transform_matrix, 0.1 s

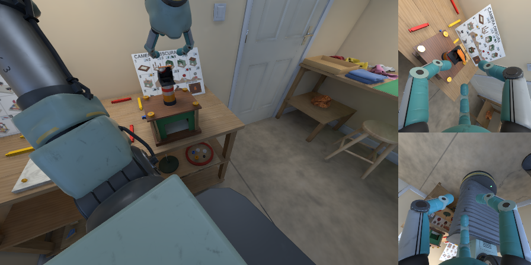R 335 -427 207, 0 29 -96, -100 0 0, 49, tips 0 -33 147, 28 16 147, -28 16 146. L 285 454 401, 21 71 -68, 20 65 74, 59, tips 0 38 146, 32 -19 146, -32 -19 146. Base. Head 50 45. Camera 75 62 491, 45 54 -71, 77 -64 0
right matrix: -0.002 -1.000 0.001 0.335 -0.957 0.002 0.290 -0.427 -0.290 0.000 -0.957 0.207; gripper: 0.049; thumb: 0.000 -0.033 0.147; index: 0.028 0.016 0.147; middle: -0.028 0.016 0.146
left matrix: -0.958 0.202 0.206 0.285 0.288 0.647 0.706 0.454 0.009 0.735 -0.677 0.401; gripper: 0.059; thumb: 0.000 0.038 0.146; index: 0.032 -0.019 0.146; middle: -0.032 -0.019 0.146
base: 0.000 0.000 0.000
head: 0.872 0.784

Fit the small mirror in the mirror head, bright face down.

right matrix: -0.002 -1.000 0.001 0.335 -0.957 0.002 0.289 -0.428 -0.289 0.000 -0.957 0.207; thumb: 0.000 -0.032 0.147
left matrix: -0.958 0.202 0.205 0.281 0.288 0.648 0.705 0.442 0.010 0.734 -0.679 0.421; middle: -0.033 -0.019 0.146
